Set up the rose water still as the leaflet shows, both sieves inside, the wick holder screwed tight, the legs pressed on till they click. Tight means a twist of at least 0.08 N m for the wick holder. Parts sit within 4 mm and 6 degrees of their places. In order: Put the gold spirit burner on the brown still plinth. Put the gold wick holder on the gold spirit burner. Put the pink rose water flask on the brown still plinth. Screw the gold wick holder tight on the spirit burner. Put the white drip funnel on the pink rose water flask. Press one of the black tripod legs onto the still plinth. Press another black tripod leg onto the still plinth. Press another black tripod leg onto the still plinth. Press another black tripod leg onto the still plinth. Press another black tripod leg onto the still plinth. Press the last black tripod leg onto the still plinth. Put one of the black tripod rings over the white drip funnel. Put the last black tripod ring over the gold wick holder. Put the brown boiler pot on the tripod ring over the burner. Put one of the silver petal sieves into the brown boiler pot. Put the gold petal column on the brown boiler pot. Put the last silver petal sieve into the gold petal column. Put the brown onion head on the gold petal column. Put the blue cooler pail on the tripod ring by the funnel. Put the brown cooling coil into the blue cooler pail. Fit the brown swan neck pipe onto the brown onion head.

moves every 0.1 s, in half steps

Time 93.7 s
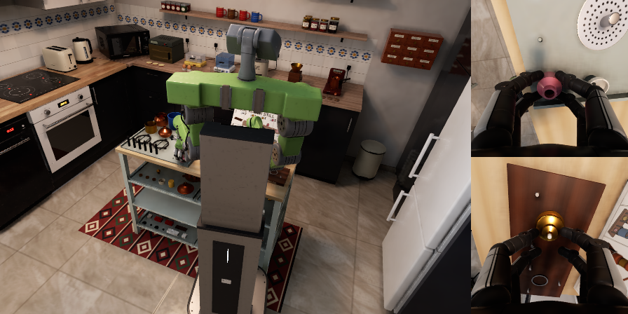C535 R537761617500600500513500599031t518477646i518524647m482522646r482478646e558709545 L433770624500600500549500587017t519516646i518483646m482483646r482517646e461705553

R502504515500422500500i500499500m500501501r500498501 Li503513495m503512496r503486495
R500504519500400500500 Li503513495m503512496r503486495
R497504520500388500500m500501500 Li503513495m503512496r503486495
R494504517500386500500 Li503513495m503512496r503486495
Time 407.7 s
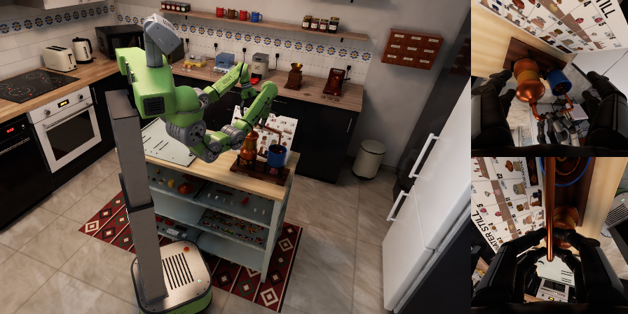C535 R544696613494594534461529412006t518490646i518512646m482511647r482489646e505677544 L536695645534592479594468515119t519567646i518432647m482432647r482567647e459664615

R504494505502498504500
R502496504502498504500
R502500504502498504500
R504502505503498507500
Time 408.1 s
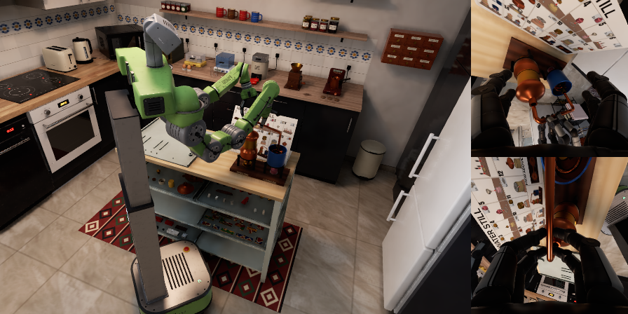C535 R544694613491593535462530413006t518490646i518512646m482511647r482489646e506676543 L536695645534592479594468515119t519567646i518432647m482432647r482567647e459664615

R504502505
hold
hold
hold
hold
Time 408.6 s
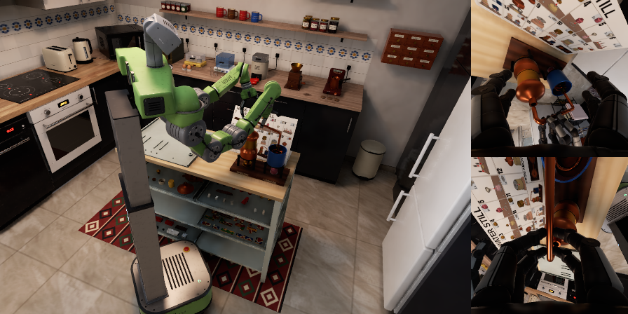C535 R544694613489592536462530413006t518490646i518512646m482511647r482489646e507676543 L536695645534592479594468515119t519567646i518432647m482432647r482567647e459664615

R501504505
hold
R501506505499500497500
R501506505498502496500
R501506505
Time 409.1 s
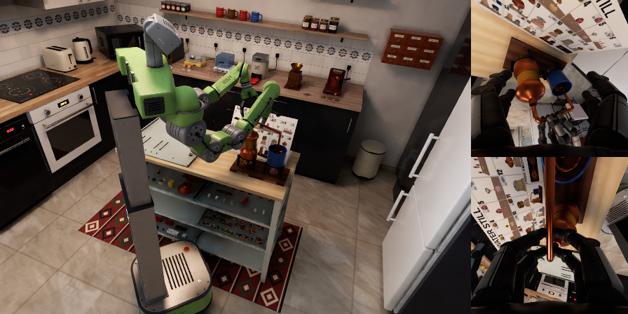C535 R544695613490593536461530413006t518490646i518512646m482511647r482489646e506676543 L536695645534592479594468515119t519567646i518432647m482432647r482567647e459664615

R501508505499500497500
R501510505
R502512504
R502514504
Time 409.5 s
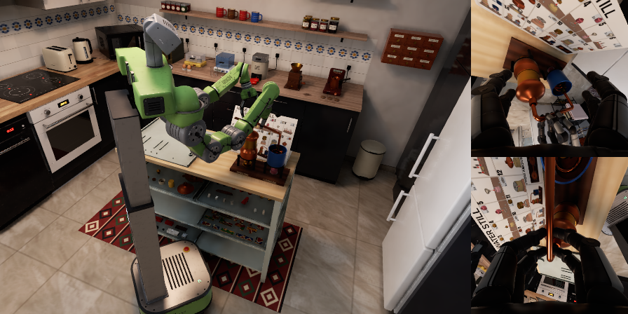C535 R544696613491593536462530413006t518490646i518512646m482511647r482489646e506677543 L536695645534592479594468515119t519567646i518432647m482432647r482567647e459664615

R502514504
R501512505
hold
hold
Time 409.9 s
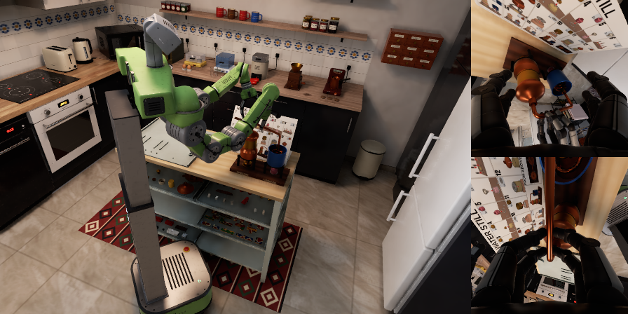C535 R544698613491593536462530413006t518490646i518512646m482511647r482489646e506678543 L536695645534592479594468515119t519567646i518432647m482432647r482567647e459664615

R502504504
hold
hold
hold
R504502505
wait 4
R502508504
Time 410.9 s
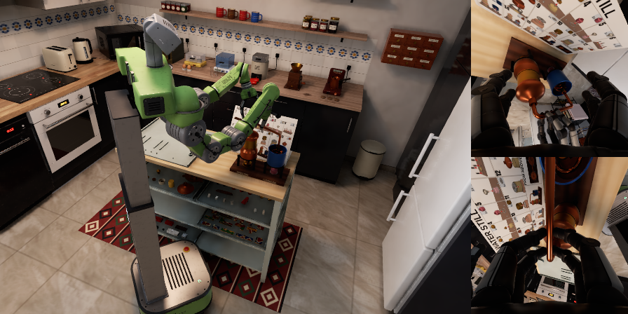C535 R544697613491593536462530413006t518490646i518512646m482511647r482489646e506678543 L536695645534592479594468515119t519567646i518432647m482432647r482567647e459664615

R502512504
R502514504
R503512507
R503512507
